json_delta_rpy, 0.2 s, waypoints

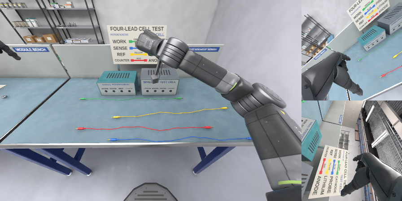R 625 17 379, 94 -9 -33, 21 91 36, 72, tips 15 -12 123, 15 106 124, 6 44 75, -10 40 66, -21 39 60. L 408 475 394, 0 0 -100, -100 0 0, 72, tips 15 12 123, 15 -106 124, 6 -44 74, -10 -40 67, -21 -39 60. Base. Head 0 40. Camera 102 3 523, 73 0 -68, 0 -100 0

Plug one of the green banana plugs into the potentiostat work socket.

{"right": {"position": {"x": 7.7, "y": -60.0, "z": -51.6}, "rotation": {"roll": 0.9, "pitch": 13.2, "yaw": -13.5}, "thumb": {"thumb_x": -0.2, "thumb_y": 0.3, "thumb_z": 0.1}, "index": {"index_x": 0.3, "index_y": 0.1, "index_z": 0.5}, "middle": {"middle_x": 0.0, "middle_y": -0.3, "middle_z": 0.6}, "ring": {"ring_x": 0.0, "ring_y": 0.1, "ring_z": -0.1}, "little": {"little_x": 0.2, "little_y": 0.0, "little_z": -0.1}}, "left": {"position": {"x": 0.3, "y": -0.1, "z": -0.1}, "thumb": {"thumb_x": -0.1, "thumb_y": -0.4, "thumb_z": 0.1}, "index": {"index_x": 0.2, "index_y": -0.1, "index_z": 0.4}, "middle": {"middle_x": 0.0, "middle_y": 0.0, "middle_z": -0.1}, "ring": {"ring_x": -0.1, "ring_y": 0.0, "ring_z": -0.2}, "little": {"little_x": 0.2, "little_y": 0.0, "little_z": 0.0}}, "base": {"forward": 0.0, "left": -0.1, "turn_left": 0.0}}
